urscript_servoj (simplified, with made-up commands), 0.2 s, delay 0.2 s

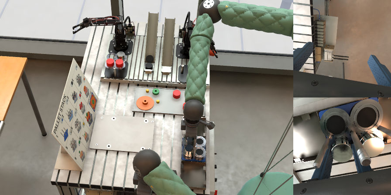R joints 79 23 -106 113 72 -75 87, 587 68 45, 0 0 -100, -11 99 0, 39. L joints 66 71 -62 110 84 -97 36, 698 482 276, 0 0 -100, 0 100 0, 110. Torso joints 782. Base. Camera 566 1105 1601, 13 -61 -78, -98 -20 0
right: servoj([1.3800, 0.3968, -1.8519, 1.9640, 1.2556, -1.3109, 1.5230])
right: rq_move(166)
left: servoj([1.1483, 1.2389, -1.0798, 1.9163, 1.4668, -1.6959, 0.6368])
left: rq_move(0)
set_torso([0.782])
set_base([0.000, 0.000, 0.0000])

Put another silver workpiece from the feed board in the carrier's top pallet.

right: servoj([1.3798, 0.3968, -1.8518, 1.9623, 1.2568, -1.3109, 1.5213])
right: rq_move(131)
set_base([0.000, 0.000, 0.0001])
